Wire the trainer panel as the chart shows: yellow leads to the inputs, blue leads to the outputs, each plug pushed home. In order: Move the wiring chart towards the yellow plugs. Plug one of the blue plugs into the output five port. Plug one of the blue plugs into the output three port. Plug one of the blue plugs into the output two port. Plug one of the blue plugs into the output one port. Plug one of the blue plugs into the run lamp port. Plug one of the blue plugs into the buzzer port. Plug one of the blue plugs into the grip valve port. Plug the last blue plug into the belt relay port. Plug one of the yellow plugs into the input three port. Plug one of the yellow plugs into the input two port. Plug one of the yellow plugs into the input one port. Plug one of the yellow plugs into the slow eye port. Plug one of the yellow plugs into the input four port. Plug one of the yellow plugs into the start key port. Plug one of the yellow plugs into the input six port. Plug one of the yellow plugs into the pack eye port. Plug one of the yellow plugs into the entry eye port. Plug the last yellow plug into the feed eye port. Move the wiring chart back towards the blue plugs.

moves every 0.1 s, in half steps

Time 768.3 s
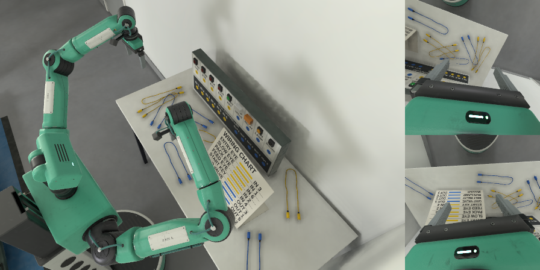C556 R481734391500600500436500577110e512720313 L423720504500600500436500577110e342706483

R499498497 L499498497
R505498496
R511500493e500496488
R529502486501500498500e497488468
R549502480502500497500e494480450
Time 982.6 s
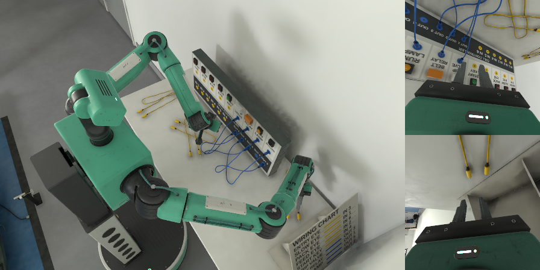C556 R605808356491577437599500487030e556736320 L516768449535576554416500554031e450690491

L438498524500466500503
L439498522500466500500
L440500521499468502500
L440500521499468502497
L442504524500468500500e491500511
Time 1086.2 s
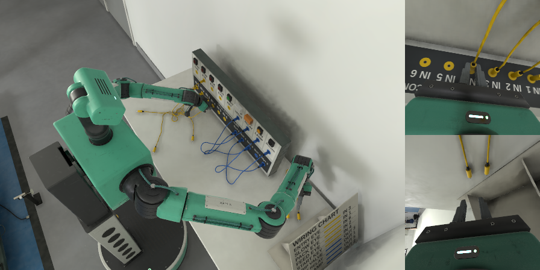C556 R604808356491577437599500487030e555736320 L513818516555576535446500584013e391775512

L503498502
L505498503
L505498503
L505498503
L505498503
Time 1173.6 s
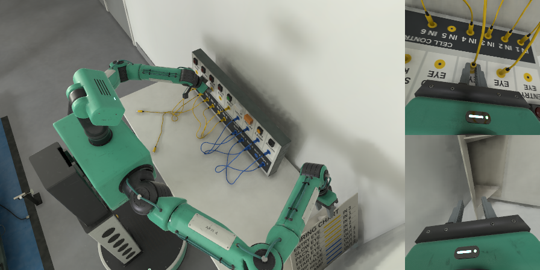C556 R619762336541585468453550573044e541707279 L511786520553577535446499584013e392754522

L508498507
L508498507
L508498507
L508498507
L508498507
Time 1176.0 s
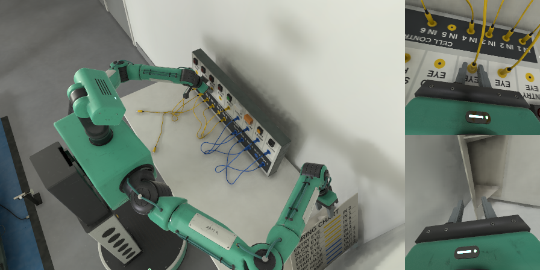C556 R619762336541585468453550573044e541707279 L512786521554577534446500584027e392754522

hold
hold
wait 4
L495498501
hold
hold
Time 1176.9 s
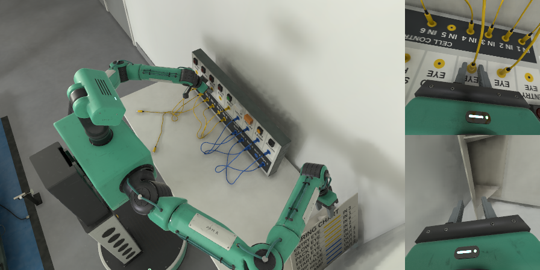C556 R619762336541585468453550573044e541707279 L512786521554577534446500584027e391754522

hold
L494490499502500501500
L488480497
L475464490
L464454479501500498500
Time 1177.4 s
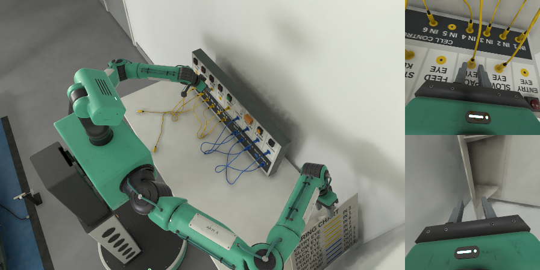C556 R619762336541585468453550573044e541707279 L510783520554577535446499584027e390752523

L450446471
L439446465
L440454461500504500500
L445466459500510500500e463478509
L452482459499516502500
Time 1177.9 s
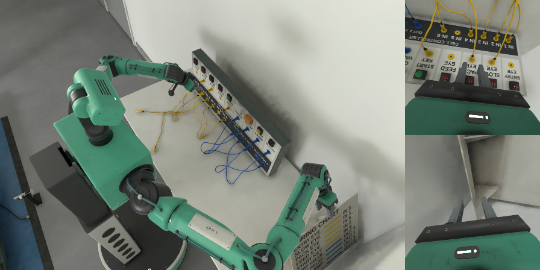C556 R619762336541585468453550573044e541707279 L495770510556576533450499587027e380748525

L461494459499522502504
L468504459498528499500
L470510460498532499500
L470512460500534500500
L471512458500534500500
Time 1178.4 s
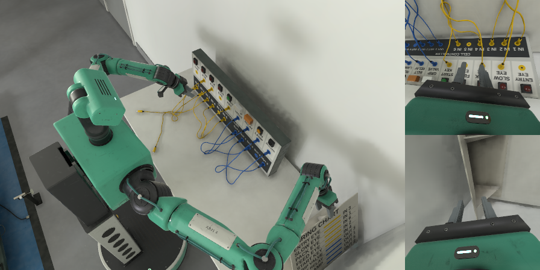C556 R619762336541585468453550573044e541707279 L487772499562576517475499597031e369746526

L473512459498534499500
L473512459498532499500
L470514460500532500500
L469514457500534500500
L468512459500534500500
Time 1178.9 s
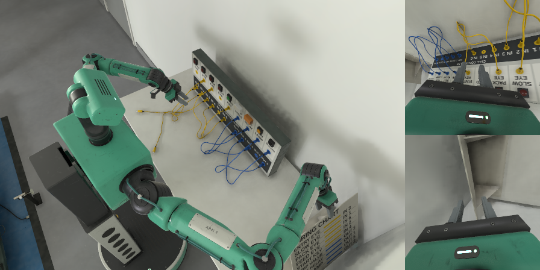C556 R619762336541585468453550573044e541707279 L480776488565576497506499600031e359745525

L469512457499534502500
L469514461497532501500
L470516464498532499500
L469518466500532500500
L470518469500532500500
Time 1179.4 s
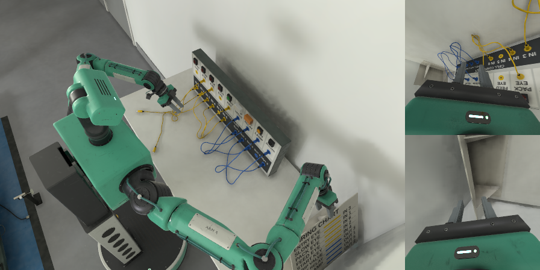C556 R619762336541585468453550573044e541707279 L472780478561576478535500594031e353743523

L469520470500534500500e483490497
L469522473500534500500
L468522475500534500500
L467522474500532500500
L467520474500532500500
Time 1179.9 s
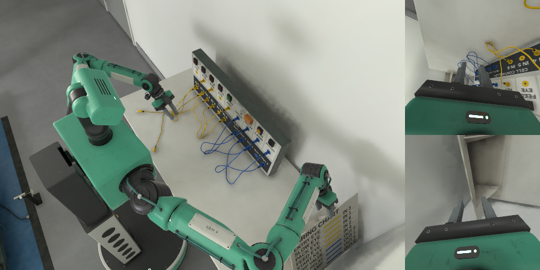C556 R619762336541585468453550573044e541707279 L464786471551576461561499579031e348742522

L467522474500534500500
L467522474499534502500
L467522474499532502500
L468522472500532500500
L467522474500532500500
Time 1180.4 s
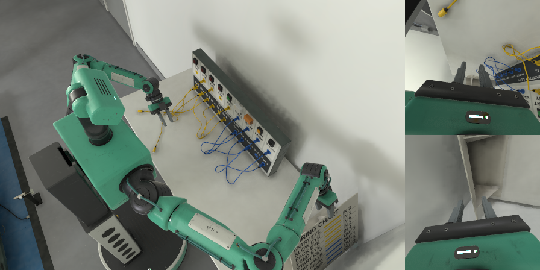C556 R619762336541585468453550573044e541707279 L456792464537576447582500557031e347744522

L467522474500532500500
L466520476500532500500
L466522476500534500500
L467522477500534500500
L467522477500532500500
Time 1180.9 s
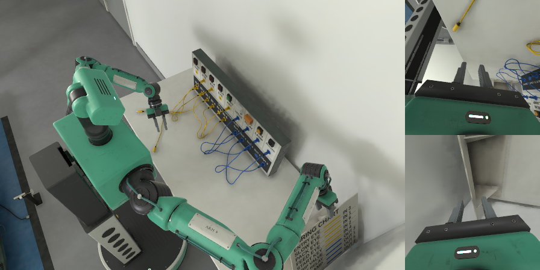C556 R619762336541585468453550573044e541707279 L449798458521576439595500533031e349747521

L466522476500532500500
L464522475500534500500
L465522477500534500500e521510503
L465522477500532500500
L466520478500532500500
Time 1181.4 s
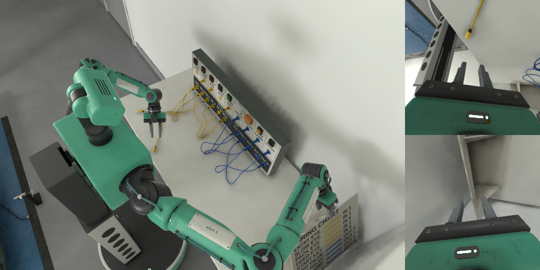C556 R619762336541585468453550573044e541707279 L439804451500576435600500500031e353750522

L468518479500530500500
L472516484500524500500
L478512490500518500500
L487506495500510500500
hold
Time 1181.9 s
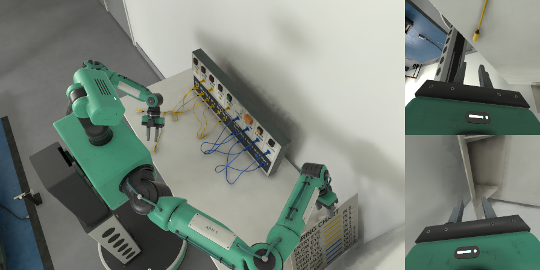C556 R619762336541585468453550573044e541707279 L434808448489576436599500483031e356753521

L497500498500502500500
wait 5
L498500499
hold
hold
hold
L498504499
L497512501
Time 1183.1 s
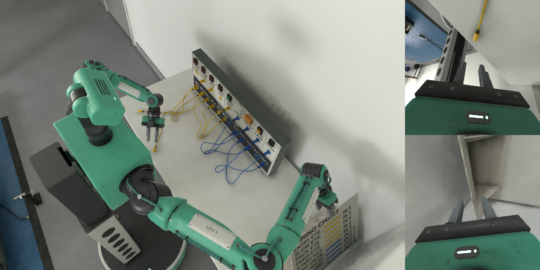C556 R619762336541585468453550573044e541707279 L434808448489576436598500483031e356754521

L499524502502502501500
L499534502
L498542499501504498500
L497546501501504498503
L497548501
